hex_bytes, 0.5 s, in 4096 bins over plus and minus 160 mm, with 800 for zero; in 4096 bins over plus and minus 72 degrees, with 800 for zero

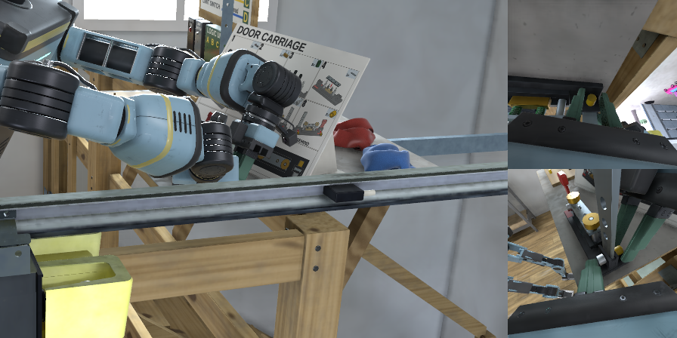R -56 524 1454, -9 61 79, 99 0 11, 0. L -2 524 1486, -35 88 -33, 40 -17 -90, 28. Base. Camera 555, 2 31 95, 100 -8 0

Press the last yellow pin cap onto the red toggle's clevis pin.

800800800800800800FF77CC80D701800800800BF1800800800
